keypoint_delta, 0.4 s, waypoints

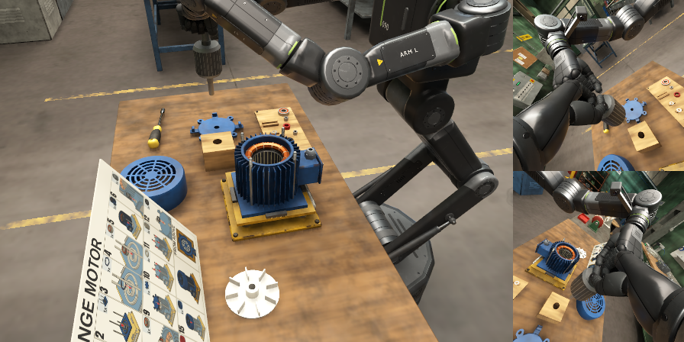R -129 335 925, 5 97 -22, 18 -23 -96, 0, tips 35 65 102, 21 42 65, 5 39 62, -10 37 59, -22 38 54. L -121 338 875, -4 97 23, 21 23 -95, 0, tips 35 -65 102, 21 -42 63, 5 -41 65, -10 -38 59, -22 -37 54. Base. Camera 702, -1 64 77, 100 1 0

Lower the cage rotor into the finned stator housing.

R507493484499501506499502505t500501500i501505505m499504505r500500500l501500500 L501492518501502494502502494t499499500i502495506m500499502r500500500l500500500 B500500500
